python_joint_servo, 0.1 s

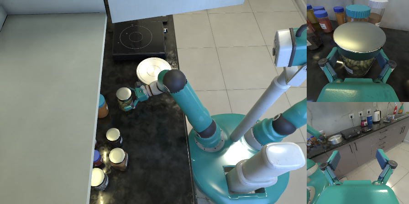R joints 40 12 99 67 91 65, 463 -310 228, 48 88 -7, 86 -48 -14, 96. L joints 36 11 136 68 -81 154, 244 606 65, -20 94 -27, 98 21 0, 96. Torso joints 423. Camera -371 465 1094, 50 -2 -86, -4 -100 0
right.servo_j([0.699, 0.201, 1.734, 1.164, 1.580, 1.142])
right.gripper.move(0.096)
left.servo_j([0.621, 0.197, 2.373, 1.183, -1.406, 2.688])
left.gripper.move(0.096)
torso.move(0.423)

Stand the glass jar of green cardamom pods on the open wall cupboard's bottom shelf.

left.servo_j([0.624, 0.197, 2.375, 1.181, -1.406, 2.690])
left.gripper.move(0.056)
